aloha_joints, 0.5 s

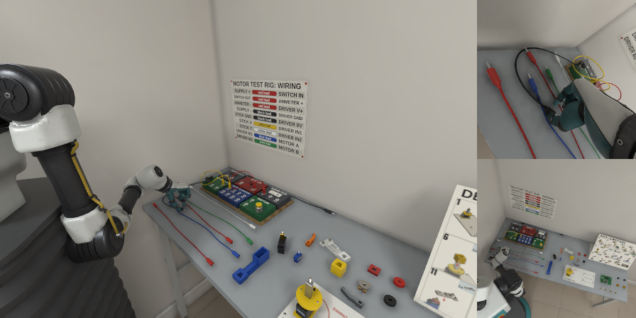R joints -7 3 98 -24 -63 31, 383 -318 17, -9 -15 -98, 88 -47 -1, 9, tips 15 30 124, 16 64 125, 6 43 74, -10 40 66, -22 39 59. Torso joints 452. Base. Camera -459 -511 580, 91 -7 -41, -11 -99 -7
[-0.126, 0.047, 1.706, -0.425, -1.101, 0.546, 0.09, 0.015, 0.030, 0.124, 0.016, 0.064, 0.125, 0.006, 0.043, 0.074, -0.010, 0.040, 0.066, -0.022, 0.039, 0.059, 0.452, 0.000, 0.000, 0.000]

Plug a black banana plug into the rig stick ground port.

[-0.116, 0.058, 1.675, -0.420, -1.080, 0.557, 0.08, 0.015, 0.030, 0.124, 0.015, 0.063, 0.125, 0.006, 0.044, 0.075, -0.010, 0.040, 0.066, -0.021, 0.039, 0.060, 0.452, 0.000, 0.000, 0.000]
